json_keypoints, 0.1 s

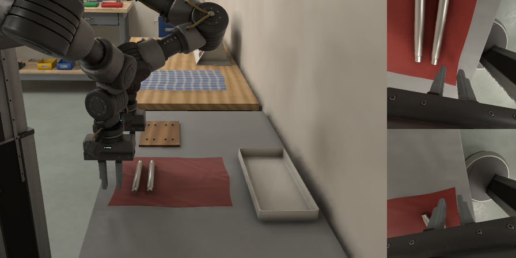R 367 7 56, 0 0 -100, -82 -58 0, 23. L 260 174 42, 0 0 -100, -82 -58 0, 23. Base. Camera 998 -600 569, -51 77 -39, 83 56 2
{"right": {"points": [367.2, 6.9, 176.4, 384.5, 19.2, 56.3, 349.1, -5.7, 56.4]}, "left": {"points": [259.3, 174.1, 162.2, 242.1, 161.3, 42.2, 277.1, 186.0, 42.2]}, "base": [0.0, 0.0, 0.000]}

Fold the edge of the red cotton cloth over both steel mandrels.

{"right": {"points": [358.4, 17.0, 154.4, 375.9, 29.5, 34.4, 340.6, 4.6, 34.4]}, "left": {"points": [239.9, 184.6, 150.4, 222.6, 172.0, 30.4, 257.6, 196.7, 30.4]}}
